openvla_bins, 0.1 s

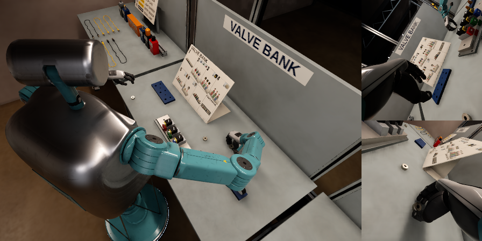R 281 137 1103, 0 61 79, -34 -75 57, 29, tips 15 25 125, 24 68 126, 6 70 126. L -309 -226 1187, 41 24 88, -90 27 34, 35, tips 15 -22 124, 24 -71 125, 7 -72 126. Base. Camera 977, 0 -61 -79

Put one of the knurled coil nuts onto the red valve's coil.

128 128 129 128 128 128 49 128 129 128 128 127 128 128 127 128 128 128 128 128 128 128 92 128 128 128 128 128 128 128 128 128 128 128 128
